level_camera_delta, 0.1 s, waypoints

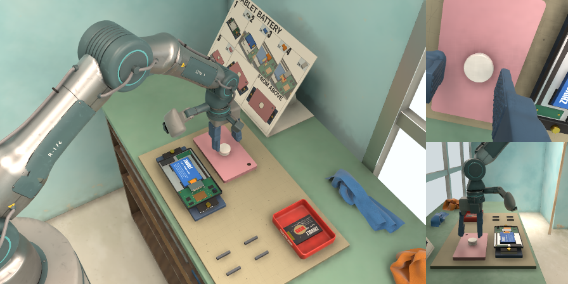R 7 1015 881, -2 100 -1, -87 -2 -50, 56. Base. Camera 1885, 0 75 66, 100 1 0

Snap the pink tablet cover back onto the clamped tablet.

R500500500501500500500 B500499500
